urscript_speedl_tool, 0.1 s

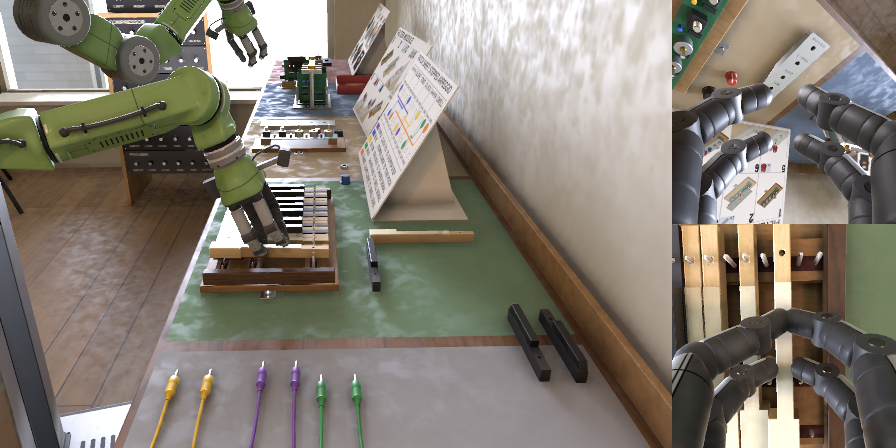R -102 423 852, 39 92 1, 3 0 -100, 0, tips 19 -2 145, 18 7 145, -18 10 146, -18 -10 146. L -219 247 1578, 19 85 49, -66 -26 70, 15, tips 19 16 146, 18 -16 146, -18 -16 146, -18 15 146. Base. Camera 486, 0 42 91, 100 0 0

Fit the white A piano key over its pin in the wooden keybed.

speedl(in_tool([0.000, 0.000, 0.000, 0.00, 0.00, 0.00]), a=5) # right
rq_move(255) # right
set_thumb([0.000, -0.170, 0.070]) # right
set_index([0.000, 0.210, 0.110]) # right
set_middle([0.000, 0.200, 0.110]) # right
set_ring([0.000, -0.200, 0.110]) # right
speedl(in_tool([0.000, 0.000, 0.000, 0.00, 0.00, 0.00]), a=5) # left
rq_move(224) # left
set_thumb([0.000, 0.000, 0.000]) # left
set_index([0.000, 0.000, 0.000]) # left
set_middle([0.000, 0.000, 0.000]) # left
set_ring([0.000, 0.000, 0.000]) # left
set_base([0.000, 0.000, 0.00])
